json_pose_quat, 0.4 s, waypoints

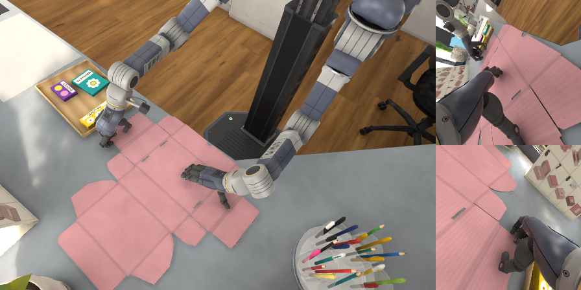R 609 -226 750, -11 -1 -99, 99 5 -11, 29, tips 16 17 107, 16 77 108, 6 44 74, -10 40 66, -21 39 60. L 541 124 747, 30 -2 -95, 2 100 -2, 96, tips 14 37 105, 21 -130 107, 5 -130 108, -13 -131 105, -30 -124 84. Base. Camera 807 282 1554, -45 -26 -86, -65 75 11
{"right": {"position": [0.609, -0.226, 0.750], "rotation": [0.039, -0.687, -0.725, 0.042], "gripper": 0.029, "thumb": [0.016, 0.017, 0.107], "index": [0.016, 0.077, 0.108], "middle": [0.006, 0.044, 0.074], "ring": [-0.010, 0.040, 0.066], "little": [-0.021, 0.039, 0.060]}, "left": {"position": [0.541, 0.124, 0.747], "rotation": [0.150, 0.011, 0.989, -0.011], "gripper": 0.096, "thumb": [0.014, 0.037, 0.105], "index": [0.021, -0.130, 0.107], "middle": [0.005, -0.130, 0.108], "ring": [-0.013, -0.131, 0.105], "little": [-0.030, -0.124, 0.084]}, "base": [0.000, 0.000, 0.000]}

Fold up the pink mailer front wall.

{"right": {"position": [0.579, -0.227, 0.749], "rotation": [0.040, -0.686, -0.725, 0.044], "thumb": [0.016, 0.017, 0.106], "index": [0.016, 0.077, 0.107], "middle": [0.006, 0.044, 0.075]}, "left": {"position": [0.514, 0.122, 0.741], "rotation": [0.147, 0.012, 0.989, -0.007], "thumb": [0.017, 0.037, 0.105], "index": [0.023, -0.128, 0.108], "middle": [0.004, -0.130, 0.108], "little": [-0.031, -0.124, 0.084]}}
